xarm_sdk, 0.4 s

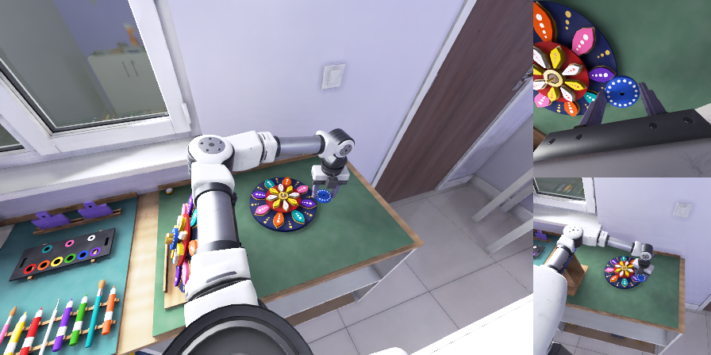R 647 -374 865, 0 -1 -100, -32 -95 1, 57. Base. Camera 247 -26 1439, 67 -22 -71, -31 -95 0
arm.set_servo_cartesian([647.1, -373.8, 865.4, 179.7, -0.4, -18.5])
arm.set_gripper_position(440)
base.move(0.0, 0.0, 0.0)

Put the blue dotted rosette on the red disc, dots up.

arm.set_servo_cartesian([713.4, -271.4, 863.5, 179.6, -0.3, -9.7])
arm.set_gripper_position(330)
base.move(0.0, 0.1, 0.0)
